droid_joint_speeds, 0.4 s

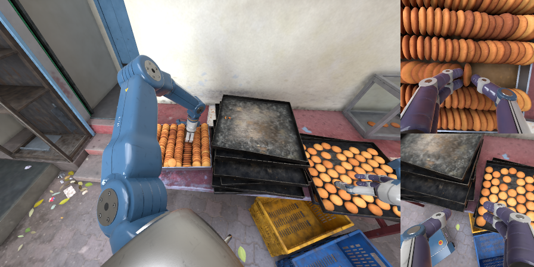R joints 144 -5 99 63 -39 -16, 624 -76 1009, 30 53 -79, 87 -50 0, 58, tips 0 -38 145, 12 37 147, -12 37 147. L joints 130 54 86 -62 -51 -126, 443 560 809, -16 14 -98, 63 78 1, 14, tips 0 16 146, 12 -15 147, -12 -15 147. Torso joints 705. Camera 129 62 1467, 43 53 -73, 77 -64 -1

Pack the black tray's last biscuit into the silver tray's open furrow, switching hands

[0.01, 0.00, 0.01, 0.01, 0.00, -0.01, 0.54, 0.000, 0.000, 0.000, 0.000, 0.000, 0.000, 0.000, 0.000, 0.000, -0.25, -0.15, -0.41, 0.74, -0.34, -0.67, 0.89, 0.000, 0.000, 0.000, 0.000, 0.000, 0.000, 0.000, 0.000, 0.000, 0.000]
